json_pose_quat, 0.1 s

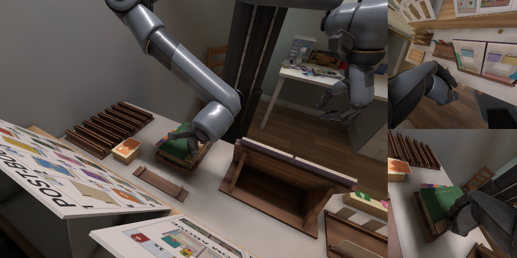R 270 -269 83, 0 0 -100, -100 -2 0, 15, tips 17 31 123, 25 61 124, 6 63 124, -13 40 58. L 307 86 271, -44 -8 -90, -83 -34 44, 10, tips 17 -33 124, 25 -60 124, 6 -61 125, -14 -61 121. Base. Camera 677 -337 513, -76 12 -64, 9 99 8
{"right": {"position": [0.270, -0.269, 0.083], "rotation": [0.001, 0.713, -0.701, 0.001], "gripper": 0.015, "thumb": [0.017, 0.031, 0.123], "index": [0.025, 0.061, 0.124], "middle": [0.006, 0.063, 0.124], "ring": [-0.013, 0.040, 0.058]}, "left": {"position": [0.307, 0.086, 0.271], "rotation": [0.162, 0.804, -0.549, -0.160], "gripper": 0.010, "thumb": [0.017, -0.033, 0.124], "index": [0.025, -0.060, 0.124], "middle": [0.006, -0.061, 0.125], "ring": [-0.014, -0.061, 0.121]}, "base": [0.000, 0.000, 0.000]}

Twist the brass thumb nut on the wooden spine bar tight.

{"right": {"position": [0.269, -0.270, 0.083], "rotation": [-0.002, 0.552, -0.834, -0.001], "gripper": 0.000, "thumb": [0.018, 0.041, 0.120], "index": [0.025, 0.057, 0.123], "middle": [0.006, 0.058, 0.122], "ring": [-0.013, 0.041, 0.058]}, "left": {"gripper": 0.011, "thumb": [0.016, -0.033, 0.124], "index": [0.024, -0.060, 0.124], "middle": [0.006, -0.060, 0.124], "ring": [-0.013, -0.061, 0.121]}}
